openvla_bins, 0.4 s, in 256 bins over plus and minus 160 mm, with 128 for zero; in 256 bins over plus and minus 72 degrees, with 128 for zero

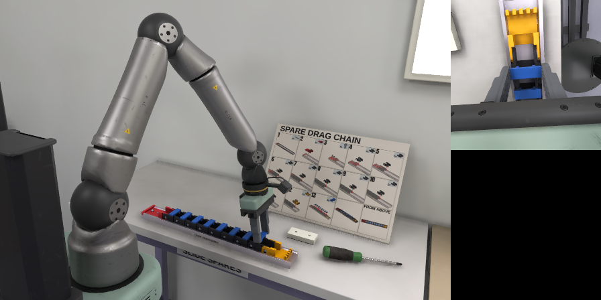R 97 226 1026, 13 96 24, -50 27 -82, 42. Base. Camera 603, 2 -95 -32

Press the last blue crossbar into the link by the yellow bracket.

128 129 128 128 128 128 74 128 128 128
